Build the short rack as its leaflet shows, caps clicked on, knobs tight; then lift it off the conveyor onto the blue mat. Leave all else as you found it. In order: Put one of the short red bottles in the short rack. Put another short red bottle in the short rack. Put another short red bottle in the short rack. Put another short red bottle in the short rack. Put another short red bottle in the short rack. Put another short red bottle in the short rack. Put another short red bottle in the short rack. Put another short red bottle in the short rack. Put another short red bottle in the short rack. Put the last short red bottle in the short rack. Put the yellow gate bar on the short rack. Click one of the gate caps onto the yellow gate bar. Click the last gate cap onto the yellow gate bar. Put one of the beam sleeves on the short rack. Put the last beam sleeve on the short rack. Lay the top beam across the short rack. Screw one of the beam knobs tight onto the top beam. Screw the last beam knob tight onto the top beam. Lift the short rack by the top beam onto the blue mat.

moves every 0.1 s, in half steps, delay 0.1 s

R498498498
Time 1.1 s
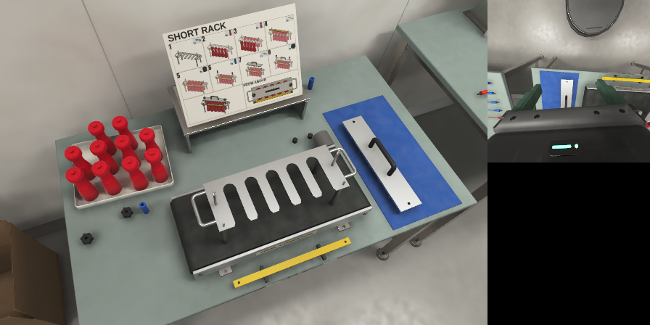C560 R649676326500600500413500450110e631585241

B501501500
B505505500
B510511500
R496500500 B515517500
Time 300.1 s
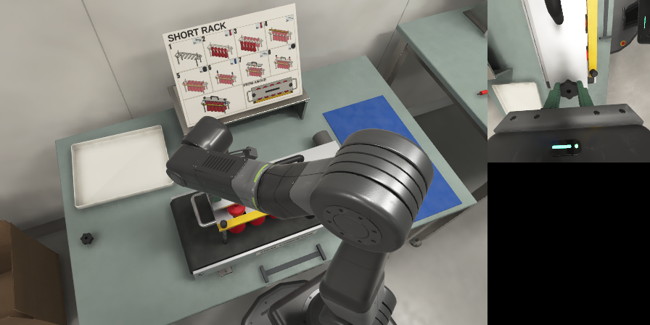C560 R483702341500600500528500404031e534586288

R500502498500510502500
hold
hold
R500502498500508500500
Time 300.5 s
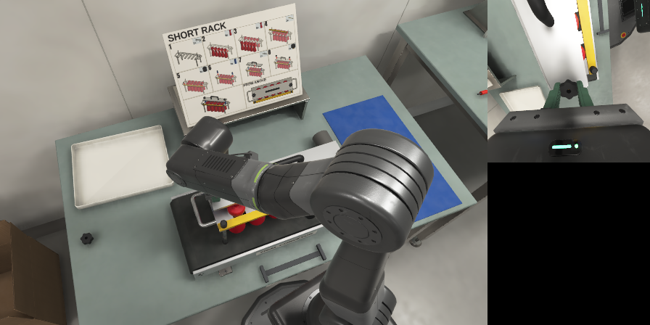C560 R483702341500600500518500402031e534586288

R500502498500516500500
R500502498500524502500
R500502498500532502500
R500502498500536500500
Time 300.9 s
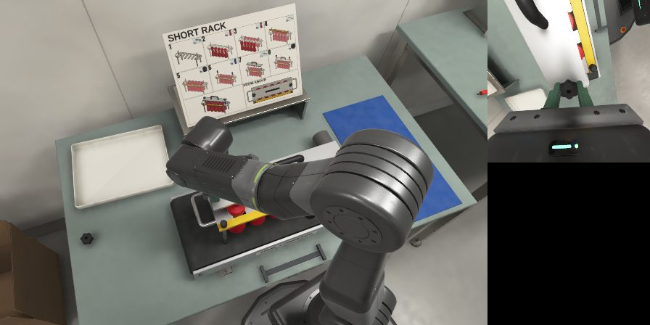C560 R483702341500600500507500400031e534586288

R500502498500536500500
R500502498500536502500
R498502498500536502500
R500500498500536500500
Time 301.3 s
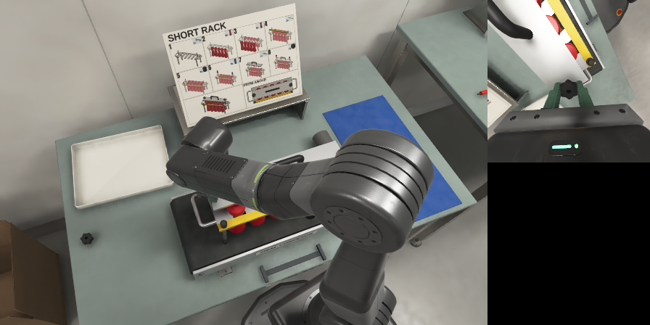C560 R483702341500600501479500402031e534586288

R500502498500536502500
R500500500500536502500
R502500500500536500500
R502500500500536502500
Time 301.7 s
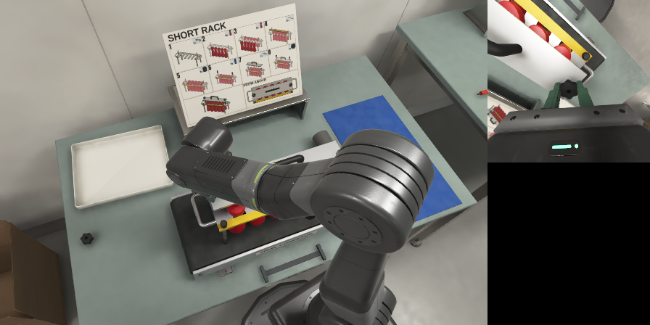C560 R483702341500600501453500412031e534586288

R500500498500536502500
R500500498500536500500
R500500498498536502500
R500500498500536502500
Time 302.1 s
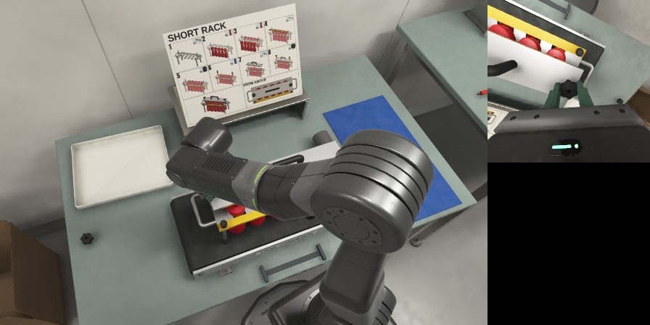C560 R483702341500600501431500428031e534586288

R502500498500536500500
R502500498500538502500
R502500498500538502500
R502500498500536500500
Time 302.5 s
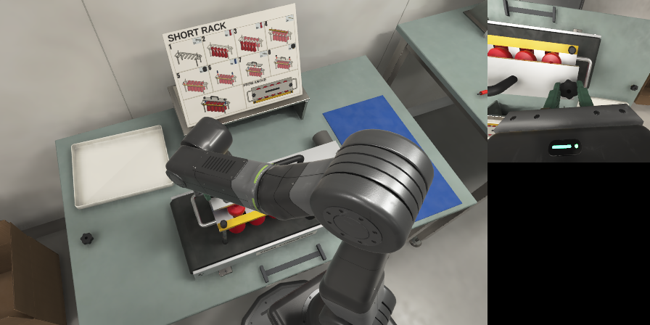C560 R483702341500600501413500450031e534586288

R500500498500536500500
R500500498500536502500
R500500498500536502500
R500500498500536502500
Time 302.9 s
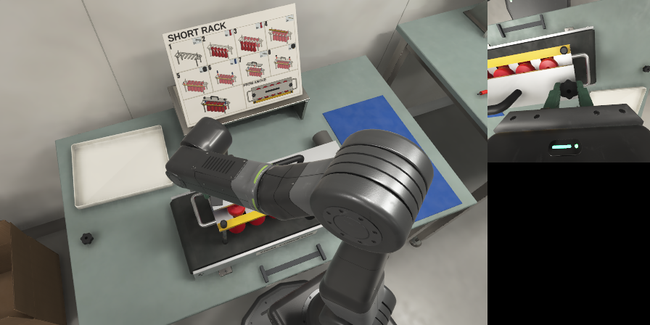C560 R483702341500600501403500476030e534586288

R500502498500536502500
R500500500500536502500
R500500500500536502500
R500500500500536502500
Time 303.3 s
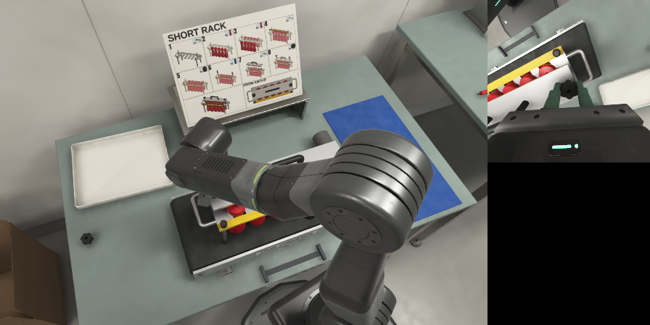C560 R483702341500600501400500503030e533586288

R500500500500536502500
R500500500500536502500
R500500500500536502500
R500500500500536502500
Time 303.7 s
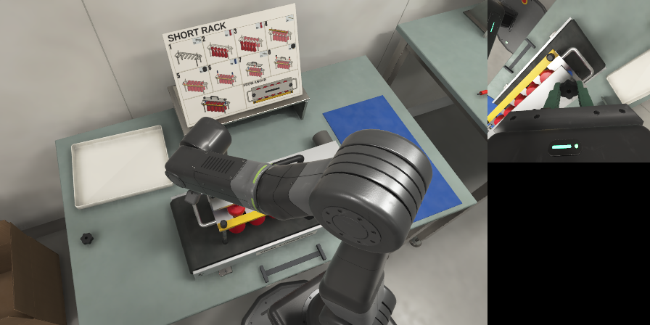C560 R483702341500600500405500531030e533586288

R500500500500536502500
R500500500500536502500
R500500500500536502500
R500500500500538502500
